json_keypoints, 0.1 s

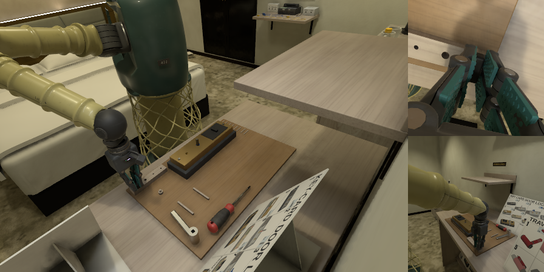R 713 -303 53, 0 0 -100, 38 -93 0, 11. Base. Camera 1304 -265 620, -74 29 -61, 42 90 -9
{"arm": {"points": [713.0, -302.9, 173.2, 706.7, -288.0, 53.3, 718.6, -317.2, 53.2]}, "base": [0.0, 0.0, 0.000]}

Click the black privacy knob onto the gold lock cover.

{"arm": {"points": [713.1, -302.8, 184.3, 708.0, -290.3, 64.3, 718.0, -315.0, 64.3]}, "base": [0.1, 0.0, 0.000]}
